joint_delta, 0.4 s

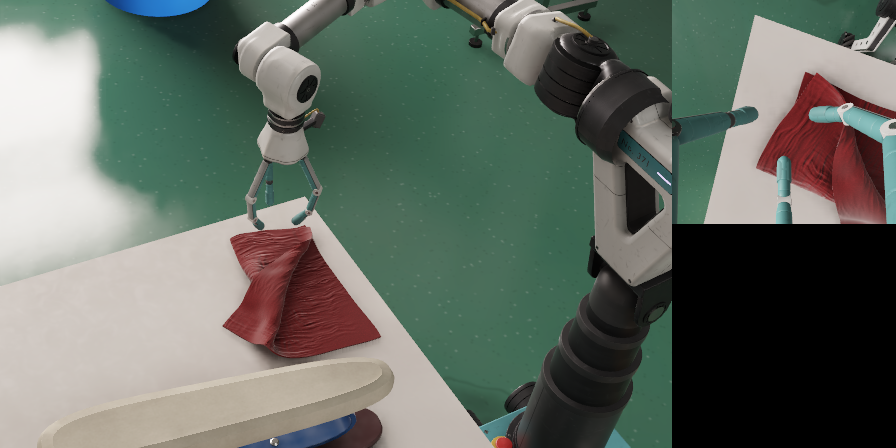R joints 105 86 -110 106 -92 80 123, 426 -432 48, 0 0 -100, 21 98 0, 58, tips 0 -36 200, 30 18 200, -31 18 200. Torso joints 278. Base. Camera 1145 724 1336, -43 -58 -69, -86 49 12

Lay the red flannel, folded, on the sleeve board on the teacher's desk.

R471492487491489460502501t500500500i500500500m500500500 B500500500
